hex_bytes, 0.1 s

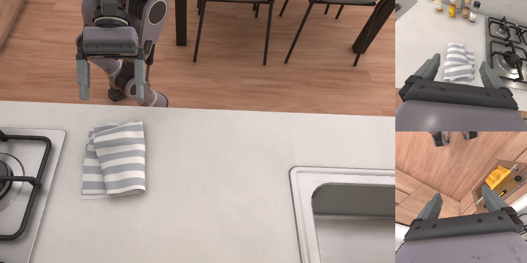R -545 367 854, 0 100 0, 69 0 -72, 94. L -149 466 366, 3 50 -87, -100 0 -4, 94. Camera 972, 3 85 52, 100 -3 0

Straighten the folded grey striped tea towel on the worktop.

8007FF80080080080000080180280F80C7F47FA00A
